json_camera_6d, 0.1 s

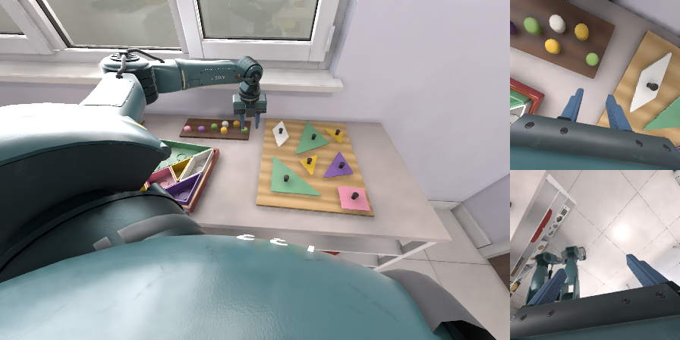R 461 235 84, 0 64 77, 77 49 -41, 110. L -20 -171 709, -2 55 84, 100 -7 6, 42. Base. Head 40 50. Camera 525, 0 -64 -77
{"right": {"position": [0.461, 0.235, 0.084], "rotation": [0.642, -0.587, 0.493, 0.767, 0.492, -0.413], "gripper": 0.110}, "left": {"position": [-0.020, -0.171, 0.709], "rotation": [-0.090, -0.835, 0.543, 0.996, -0.065, 0.065], "gripper": 0.042}, "base": [0.000, 0.000, 0.000], "head": [0.697, 0.872]}

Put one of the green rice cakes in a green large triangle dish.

{"right": {"position": [0.461, 0.235, 0.084], "rotation": [0.642, -0.587, 0.493, 0.767, 0.492, -0.413], "gripper": 0.110}, "left": {"position": [-0.034, -0.188, 0.735], "rotation": [0.005, -0.848, 0.531, 1.000, 0.008, 0.002], "gripper": 0.042}, "base": [0.000, 0.000, 0.000], "head": [0.697, 0.872]}
